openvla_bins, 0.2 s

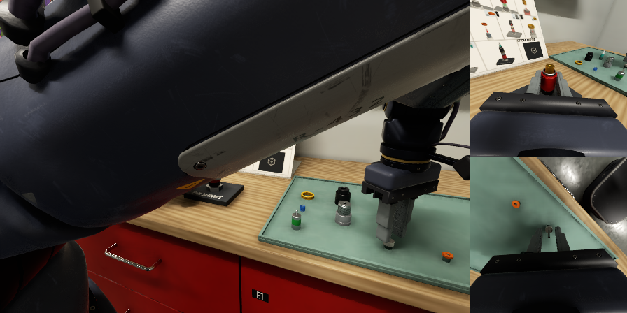R 267 128 408, 3 96 29, -93 13 -33, 26. L -57 47 645, 92 -5 39, 39 25 -89, 29. Base. Camera 288, -3 -96 -29

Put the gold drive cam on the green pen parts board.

128 117 125 128 128 128 60 128 128 128 128 128 128 0 128 128 128
